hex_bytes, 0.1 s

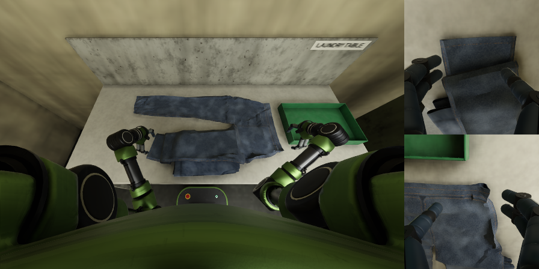R 513 700 329, 0 100 6, 12 6 -99, 86, tips 0 -52 146, 12 51 147, -12 51 147. L -302 712 306, 0 100 6, 33 -6 94, 85, tips 0 52 146, 12 -51 147, -12 -51 147. Base. Head 0 63. Camera 826, 0 89 45, 100 0 0

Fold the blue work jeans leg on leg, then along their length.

7D985D8897E07FD83251880080080080080080080080080080476086981C7FC7D6514800800800800800800800800800800800800800800
